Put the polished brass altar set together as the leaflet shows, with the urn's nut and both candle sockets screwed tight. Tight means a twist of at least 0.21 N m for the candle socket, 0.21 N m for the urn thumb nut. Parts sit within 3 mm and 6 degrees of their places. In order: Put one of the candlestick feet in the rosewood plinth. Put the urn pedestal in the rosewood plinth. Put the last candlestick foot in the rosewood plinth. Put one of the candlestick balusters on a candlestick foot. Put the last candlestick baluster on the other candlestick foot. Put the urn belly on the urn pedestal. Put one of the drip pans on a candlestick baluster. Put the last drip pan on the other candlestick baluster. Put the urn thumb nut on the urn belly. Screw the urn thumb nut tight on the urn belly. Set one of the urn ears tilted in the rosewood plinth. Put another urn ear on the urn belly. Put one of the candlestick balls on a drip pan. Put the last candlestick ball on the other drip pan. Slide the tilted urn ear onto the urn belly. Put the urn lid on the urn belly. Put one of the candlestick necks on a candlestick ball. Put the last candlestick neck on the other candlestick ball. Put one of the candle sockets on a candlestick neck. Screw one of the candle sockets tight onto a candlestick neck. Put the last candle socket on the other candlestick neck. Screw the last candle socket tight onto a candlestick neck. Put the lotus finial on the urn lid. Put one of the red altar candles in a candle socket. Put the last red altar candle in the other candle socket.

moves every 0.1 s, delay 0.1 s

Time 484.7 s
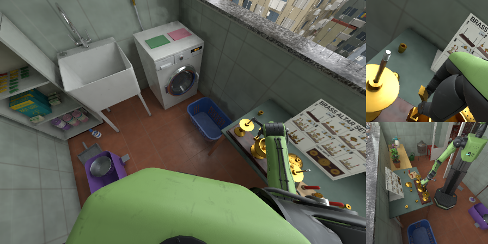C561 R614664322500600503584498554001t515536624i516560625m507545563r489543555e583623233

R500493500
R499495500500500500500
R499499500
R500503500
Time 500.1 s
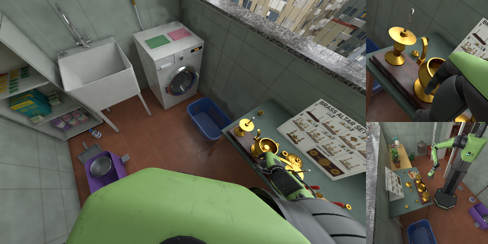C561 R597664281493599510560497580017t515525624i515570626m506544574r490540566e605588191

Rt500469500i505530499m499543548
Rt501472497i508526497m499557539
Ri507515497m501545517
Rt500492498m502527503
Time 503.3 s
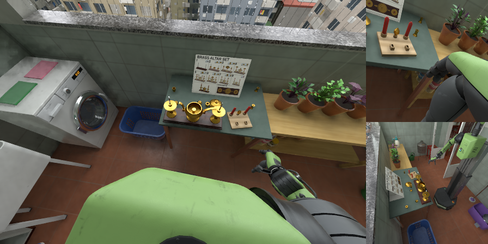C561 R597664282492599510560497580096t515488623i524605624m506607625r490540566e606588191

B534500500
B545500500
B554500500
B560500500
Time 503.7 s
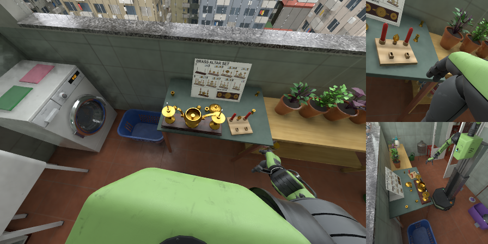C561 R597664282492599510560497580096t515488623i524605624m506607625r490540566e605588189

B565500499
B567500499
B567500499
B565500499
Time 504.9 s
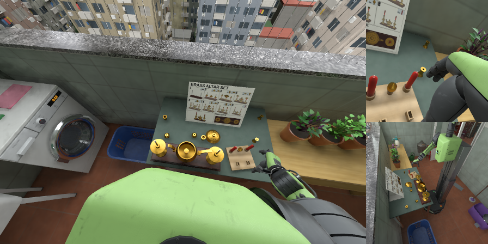C562 R597664281492599509560497580096t515488623i524605624m506607625r490540566e605587190

B499500517
B500500524
R500500503 B500500532
B500500538
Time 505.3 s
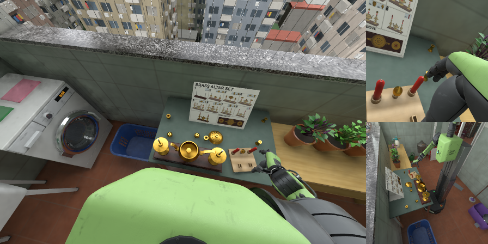C561 R597664281492599510560497580096t515488623i524605624m506607625r490540566e605588190

B500500544
B500500550
R499500501 B500500556
B500500561
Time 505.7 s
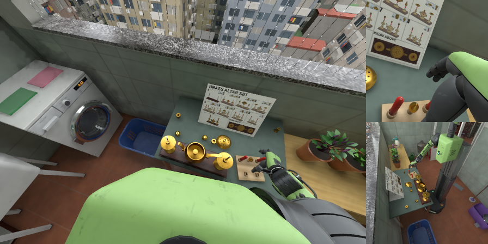C561 R597664282493599510560497580096t515488623i524605624m506607625r490540566e605588189

B500500566
B500500571
B500500575
B500500578
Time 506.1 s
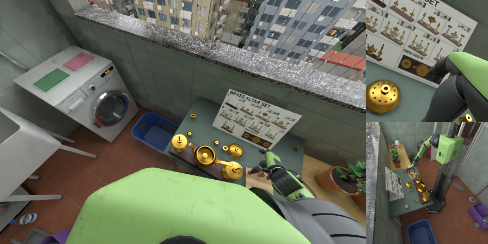C561 R597664282493599510560496580096t515488623i524605624m506607625r490540566e604588188

B500500581
B500500584
B500500586
B500500587
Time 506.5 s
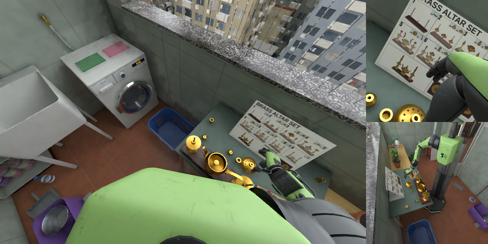C561 R597664282493599510560496580096t515488623i524605624m506607625r490540566e604588187

B500500588
B500500588
B500500588
B500500586
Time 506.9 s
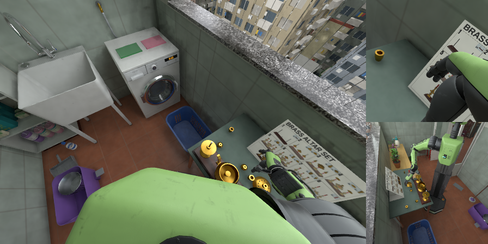C561 R597664282493599510560497580096t515488623i524605624m506607625r490540566e604588187

B500500585
B500500583
B500500581
B500500577
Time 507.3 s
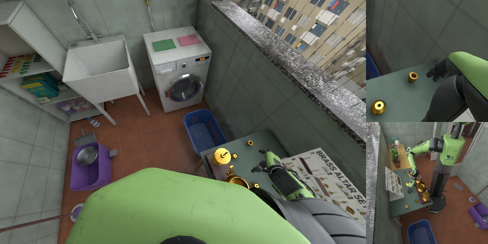C561 R597664282493599510560497580096t515488623i524605624m506607625r490540566e604588188

B500500573
B500500568
B500500563
B500500558
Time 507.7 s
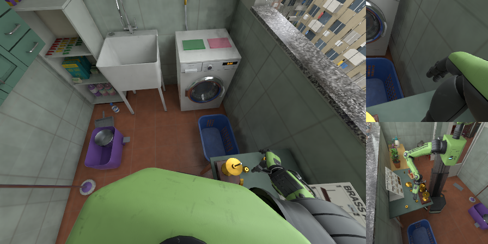C561 R597664282493599510560497580096t515488623i524605624m506607625r490540566e604588188

B500500553
B500500547
B500500540
B500500534
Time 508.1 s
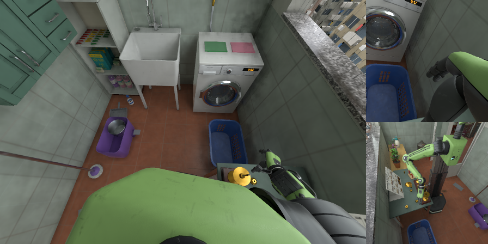C561 R597664282493599510560497580096t515488623i524605624m506607625r490540566e605588189

R500500499 B500500528
B500500520
B500500513
hold
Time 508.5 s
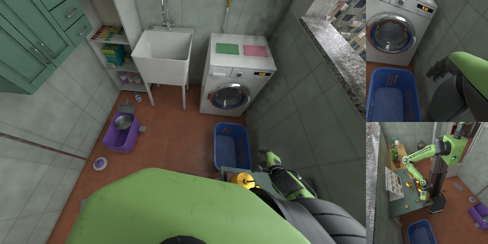C561 R597664281493599510560497580096t515488623i524605624m506607625r490540566e605588190

hold
hold
R502505495499497500500t500506501i500489501m500493500 B500500500
R505510490498494500500t500512501i500484501m500488500
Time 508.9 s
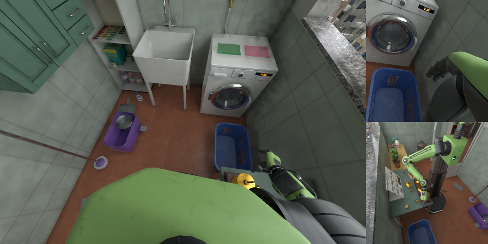C561 R597664281492599510560497580096t515488623i524605624m506606625r490540566e605588191

R508514485498491501500t500512501i500485501m500488500
R509516483498489501500t500513500i500487500m500488500
R509516482498489501500t500512500i500494500m500488500
R509515482498490501500t500512500i500495500m500488500
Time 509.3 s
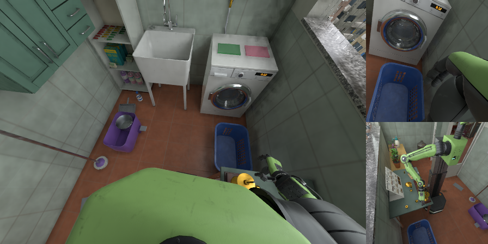C561 R600670275490599505548500588070t515503624i523586625m506591625r490540566e609582191

R510516480498489502500t500506500i500496500m500495500
R512518477499488502500t500499500i500499500
R514521470500487502500t500510499i500494500m500495499r500500499
R515522464500487502500t500502500i500499500m500497500r499500500
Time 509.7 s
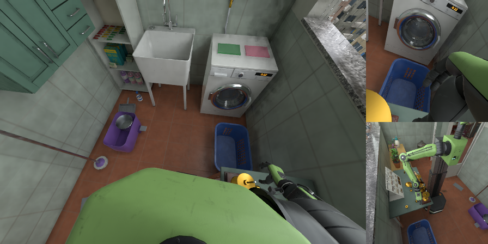C561 R605677266487599501533503594058t515510624i523582625m506584625r490540566e611577191

R514525462502492501500t501512499i500494500m500494499r500500499
R512527464503499500500t500497500i500501500m500501500r500500501
R506525475502506499500m500501500
R502521487501510499500
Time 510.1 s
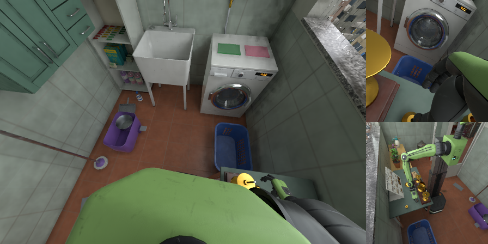C561 R610688251486599503525500597047t515517624i523579625m506579625r490540566e606580185

R499517496500511500500
R499512499500509500500
R499506501
R500502500
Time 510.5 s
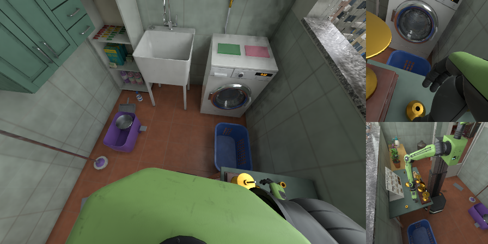C561 R610695249487599506538500592052t515513624i524580625m506581625r490540566e598588181

hold
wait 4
R499500501
hold
hold
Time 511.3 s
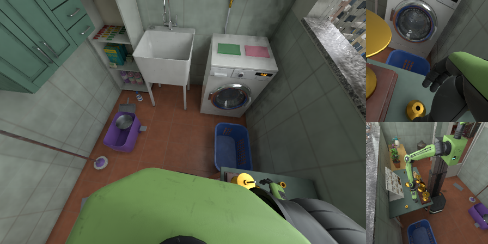C561 R610695249487599506538500592052t515513624i524580625m506581625r490540566e597589181

hold
R500504500500503500500
R500508500500506500500
R500512499500507500500
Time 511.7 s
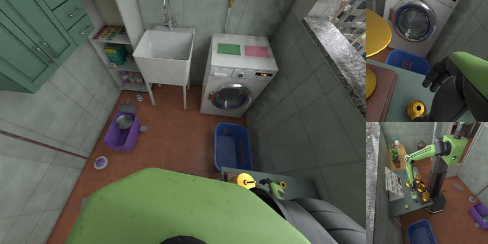C561 R610696249487599506541500591052t515513624i524580625m506581625r490540566e596590181

R500514499500507500500
R500515499500507500500
R499515500500507500500
R500515500500506500500
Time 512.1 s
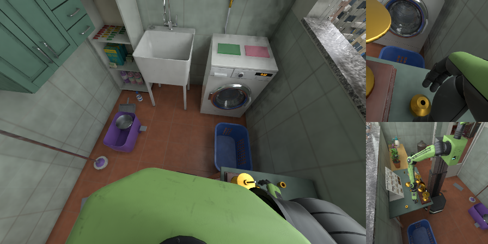C561 R610702249488599507550500587052t515513624i524580625m506581625r490540566e591596181

R500513500499505500500
R500507500
R500503500500501500500
hold
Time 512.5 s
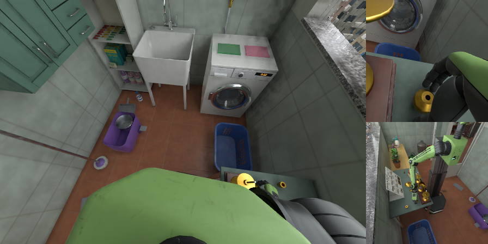C561 R610706249488599508555500583052t515513624i524580625m506581625r490540566e587601182

R500500501t500504500i500496500m500496500
Rt500505500i500495500m500495500
Ri500495500
Rt500504500i500495500m500495500
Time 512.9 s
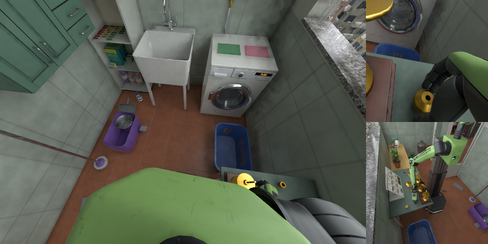C561 R610706249488599508555500583045t515516624i523577625m506577625r490540566e586602182

Rt500504500i500495500m500495500
Ri500495500
Rt500503500i500495500m500495500
Rt500503500i500495500m500495500
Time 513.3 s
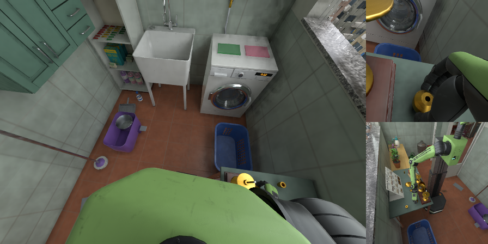C561 R610706249488599508555500583036t515520624i524571626m506572625r490540566e586602182

Rt500501500i500499500m500499500
Rt501512498i499495499m500496499r500500498
Rt502524494i499490497m500491496r500500497
Rt503532490i498485495m499487494
Rt503529491m499486495r500500497
R500498500t503531490i498484495m499485495r500500497
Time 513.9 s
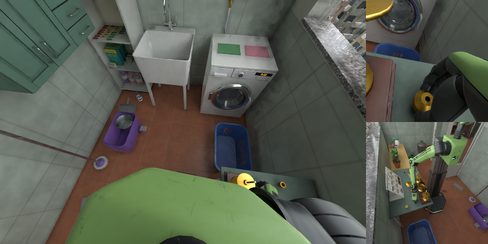C561 R610706249488599508555500583032t515522624i524569625m506570625r490540564e586602182

R500493500500497500500
R500487500500495500500r500500497
R500482501500493500500i498484496
R500481500500492500500r500501497
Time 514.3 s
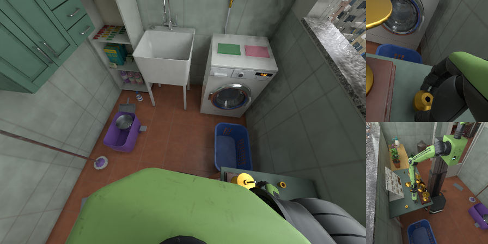C561 R610703249488599508552500585031t515523624i524569625m505569625r490540561e589599182

R500482500500492500500
R499485500500492500500
R499491500t502531490r500501498
hold
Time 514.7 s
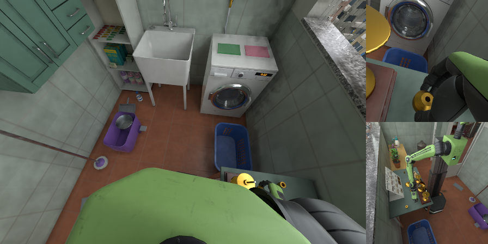C561 R610696249487599506542500591031t515523624i524569625m505569625r490541558e595591181

hold
Rr500501499
R500498501500499500500
R500494504500498500500
